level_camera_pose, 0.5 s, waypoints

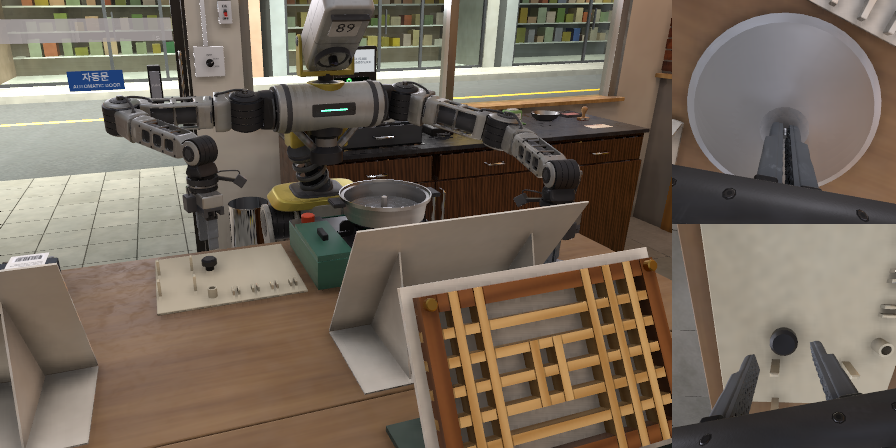R -298 488 1165, 0 100 0, 55 0 -84, 54. L 469 530 1104, 1 100 0, 88 -1 47, 5. Base. Camera 564, 0 36 93, 100 1 0
R425622541500600500555500416054 L617632526501600500588499547005 B500500500

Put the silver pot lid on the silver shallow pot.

L601599537500600500593500537000
